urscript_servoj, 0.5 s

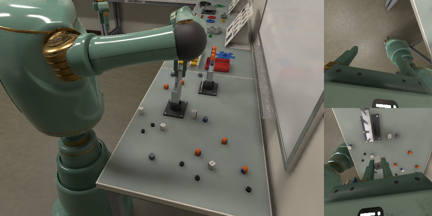R joints 110 36 -104 106 -110 97 -18, 451 -145 258, 0 0 -100, 83 -55 0, 21. L joints -33 80 59 128 151 -142 87, 292 437 304, 0 0 -100, 0 -100 0, 110. Torso joints 366. Base. Camera 46 -850 711, 33 72 -61, 91 -42 0
servoj([1.9205, 0.6209, -1.8231, 1.8570, -1.9217, 1.6982, -0.3067]) # right
rq_move(206) # right
servoj([-0.5841, 1.3904, 1.0242, 2.2401, 2.6412, -2.4834, 1.5194]) # left
rq_move(0) # left
set_torso([0.366])
set_base([0.000, 0.000, 0.0000])

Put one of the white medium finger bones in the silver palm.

servoj([1.9128, 0.3717, -1.7721, 1.6270, -1.8897, 1.7426, -0.2045]) # right
rq_move(255) # right
servoj([-0.5839, 1.3904, 1.0246, 2.2405, 2.6422, -2.4829, 1.5198]) # left
set_base([0.000, 0.000, 0.0007])
